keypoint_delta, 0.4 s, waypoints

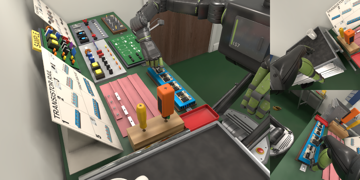R 48 581 782, 8 100 3, 37 0 -93, 32, tips 16 14 110, 16 78 111, 7 44 65, -10 42 58, -22 41 52. L 243 307 294, 0 100 0, 87 0 49, 96, tips 15 12 123, 21 -106 124, 4 -106 125, -13 -107 122, -28 -104 102. Base. Camera 1431, -7 68 73, 100 10 0

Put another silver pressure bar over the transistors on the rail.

R424471436472501493477501485t499499500i500501500m500500509r500499506l500499506 L500500500 B500500500
